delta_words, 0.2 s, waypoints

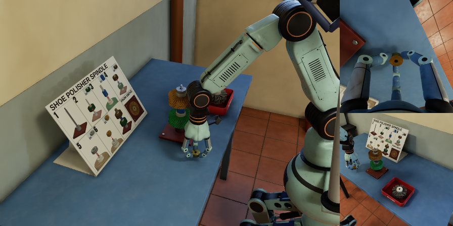R 93 771 839, 0 100 0, 0 0 -100, 24, tips 0 -20 146, 17 9 146, -18 10 146. Camera 815, 0 58 82, 100 0 0

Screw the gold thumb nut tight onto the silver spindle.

R left 3 up 48 away 8 ccw 7 close 15t500518490i474486483m526485483
